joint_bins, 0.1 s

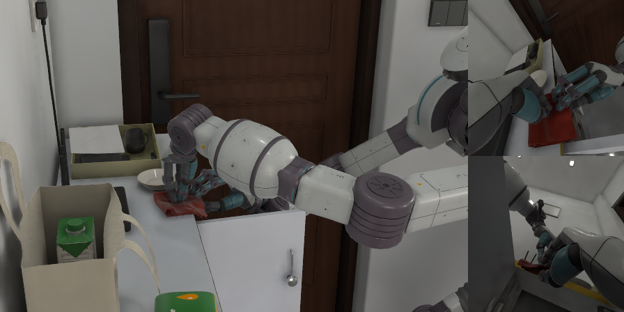R joints 69 40 -49 109 -80 -35 121, 841 -79 961, 93 34 -10, 9 4 100, 15, tips 22 38 153, 30 73 155, 6 74 155. L joints 124 21 -77 69 101 -67 -26, 888 -66 976, 0 -1 -100, -31 95 -1, 0, tips 19 -57 151, 30 -64 154, 6 -64 153. Torso joints 311. Camera 1044 1404 1679, -18 -91 -37, -98 19 1

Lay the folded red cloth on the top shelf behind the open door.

128 128 128 128 128 128 128 13 128 129 128 128 127 128 128 126 128 128 128 128 128 128 128 128 0 128 128 128 128 128 128 128 128 128 128
